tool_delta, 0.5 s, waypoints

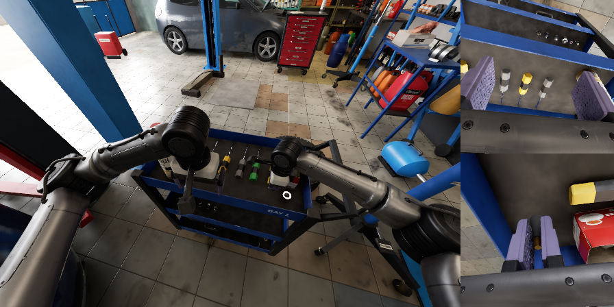R 165 505 296, 0 100 0, 24 0 97, 12. L -76 354 210, 0 100 0, -98 0 18, 94. Camera 1401, 0 75 67, 100 0 0

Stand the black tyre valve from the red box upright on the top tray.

R502498554500500500488 L500500500
